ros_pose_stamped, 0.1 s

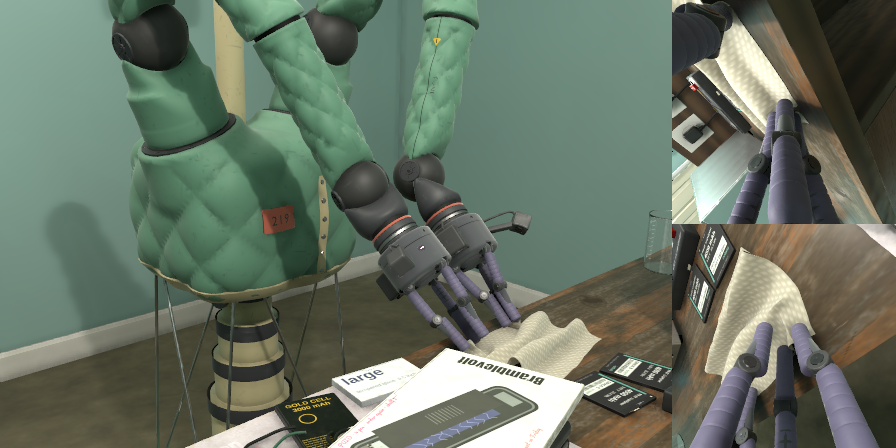R 577 -41 19, 74 10 -67, -20 -91 -36, 22. L 569 52 16, 74 -4 -67, -67 4 -74, 4. Camera 1071 -686 380, -73 63 -26, 65 76 0
right_pose: {position: {x: 0.5775, y: -0.0412, z: 0.0187}, orientation: {x: -0.898, y: 0.168, z: -0.385, w: 0.129}}
right_gripper: {position: 0.0220}
left_pose: {position: {x: 0.5687, y: 0.0523, z: 0.0162}, orientation: {x: -0.630, y: 0.663, z: -0.293, w: 0.279}}
left_gripper: {position: 0.0035}

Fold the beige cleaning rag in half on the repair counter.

right_pose: {position: {x: 0.5725, y: -0.0383, z: 0.0104}, orientation: {x: -0.903, y: 0.158, z: -0.375, w: 0.135}}
right_gripper: {position: 0.0118}
left_pose: {position: {x: 0.5655, y: 0.0497, z: 0.0109}, orientation: {x: -0.623, y: 0.672, z: -0.294, w: 0.271}}
left_gripper: {position: 0.0000}
